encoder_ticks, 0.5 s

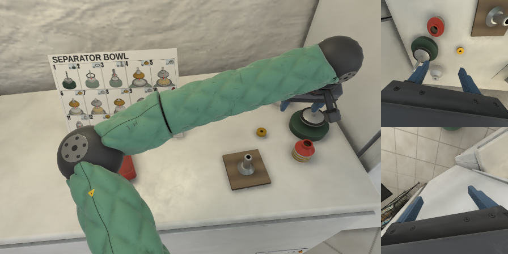R joints 95 51 -66 109 -77 115 -118, 692 -262 239, 0 0 -100, 0 100 0, 110. L joints 108 47 -90 110 89 -92 70, 767 196 179, 31 3 -95, -12 99 0, 72. Torso joints 504. Camera 285 348 662, 59 21 -78, 24 -97 -8
3131,2623,1301,3284,1169,3360,702,110,3273,2588,1029,3303,3057,1002,2839,72,504

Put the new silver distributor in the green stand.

3130,2623,1301,3284,1168,3360,701,110,3267,2711,1045,3372,3194,932,2743,52,505
